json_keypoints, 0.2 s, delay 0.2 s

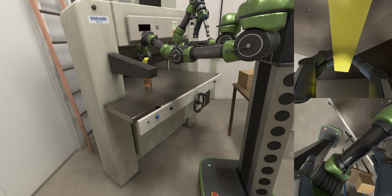R 243 -239 1319, 1 1 -100, 46 -89 0, 126, tips 0 -75 146, 12 74 147, -12 74 147. L 692 -353 1172, 1 -58 -81, 100 1 0, 34, tips 0 26 145, 12 -26 147, -12 -26 146. Camera 343 890 1314, 27 -89 -36, -96 -25 -11
{"right": {"points": [241.7, -240.0, 1439.5, 209.3, -174.3, 1319.6, 276.9, -303.7, 1319.4], "thumb": [0.0, -74.8, 145.6], "index": [11.5, 73.6, 146.7], "middle": [-11.5, 73.6, 146.7]}, "left": {"points": [690.3, -282.9, 1269.4, 718.6, -352.4, 1172.0, 664.4, -353.2, 1171.8], "thumb": [0.0, 25.5, 144.9], "index": [11.5, -25.9, 146.5], "middle": [-11.5, -25.8, 146.5]}}

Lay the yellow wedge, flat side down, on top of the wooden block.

{"right": {"points": [241.5, -239.9, 1439.5, 209.2, -174.2, 1319.5, 276.9, -303.7, 1319.5]}, "left": {"points": [694.3, -287.3, 1245.2, 711.9, -352.7, 1144.2, 672.7, -352.9, 1145.1], "thumb": [0.0, 9.1, 139.7], "index": [11.5, -11.8, 142.4], "middle": [-11.5, -9.8, 141.5]}}
